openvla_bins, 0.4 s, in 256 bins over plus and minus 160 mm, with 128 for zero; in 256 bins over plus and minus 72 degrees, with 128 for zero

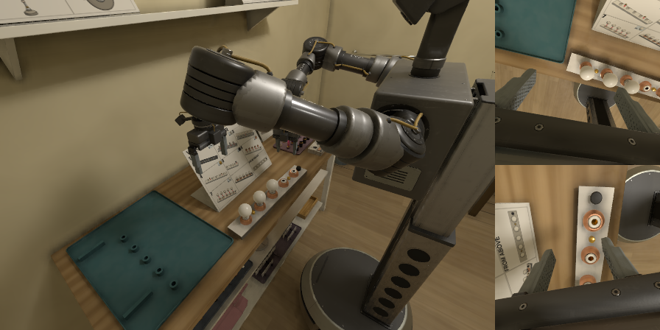R 180 -67 1023, 11 76 64, 90 20 -39, 66. L -114 -15 714, 7 81 59, 58 -51 64, 110. Base. Camera 722, -7 -81 -59

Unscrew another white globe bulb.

106 158 94 128 150 147 152 128 128 128 128 128 128 255 128 128 128
